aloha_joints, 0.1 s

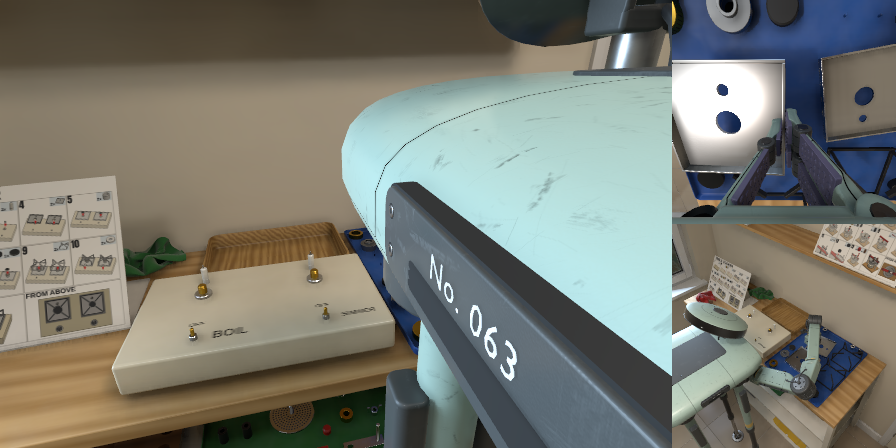R joints 81 107 -69 116 -65 100 -53, 599 -125 90, 0 0 -100, 100 6 0, 3. Torso joints 579. Base. Camera -74 233 443, 91 -13 -39, -15 -99 -4
[1.413, 1.874, -1.200, 2.026, -1.128, 1.750, -0.920, 0.02, 0.579, 0.000, 0.000, 0.000]

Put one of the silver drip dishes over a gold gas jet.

[1.400, 1.921, -1.143, 1.960, -1.067, 1.807, -0.933, 0.00, 0.579, 0.000, 0.000, 0.000]
